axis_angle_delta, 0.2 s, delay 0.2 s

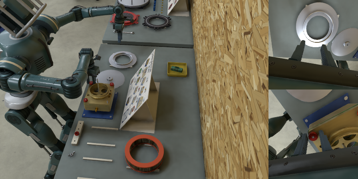R 348 54 932, 0 0 -100, 97 -26 0, 32. L 456 472 973, 0 -18 -98, 2 -98 18, 43. Base. Camera 769 -1126 2019, -10 72 -68, 99 12 -1

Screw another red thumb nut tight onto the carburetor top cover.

right position: 0.0 0.0 0.1; rotation: 0.00 0.01 1.00 2.5; gripper: 0.0
left position: 0.0 0.0 0.0
base: 0.0 0.0 0.0
